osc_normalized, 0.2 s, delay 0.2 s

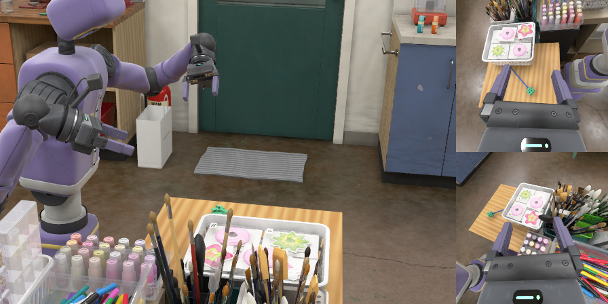R 274 -300 405, 82 40 -42, 44 -90 0, 68. L 331 154 364, 12 -86 -50, -97 1 -25, 68. Camera 645 -1399 871, -14 91 -39, 99 16 2

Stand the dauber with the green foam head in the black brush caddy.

[0.000, 0.000, 0.000, 0.000, 0.000, 0.000, -1.00, 0.034, -0.021, -0.107, 0.019, 0.027, 0.069, 0.09]
